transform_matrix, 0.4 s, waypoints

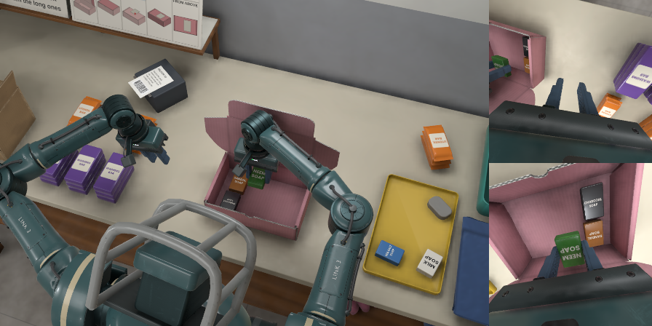R 519 14 83, 0 0 -100, 0 100 0, 41. L 453 257 150, 14 -24 -96, 2 97 -24, 28. Base. Camera -224 -235 1305, 52 20 -83, 32 -95 -3
right matrix: -1.000 0.002 -0.003 0.519 0.002 1.000 -0.003 0.014 0.003 -0.003 -1.000 0.083; gripper: 0.041
left matrix: -0.990 0.016 0.138 0.453 -0.018 0.970 -0.241 0.257 -0.138 -0.241 -0.961 0.150; gripper: 0.028
base: 0.000 0.000 0.000

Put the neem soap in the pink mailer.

right matrix: -1.000 0.010 -0.008 0.518 0.011 1.000 -0.006 0.014 0.008 -0.006 -1.000 0.016; gripper: 0.053
left matrix: -0.990 0.016 0.138 0.454 -0.018 0.970 -0.241 0.257 -0.138 -0.241 -0.961 0.149
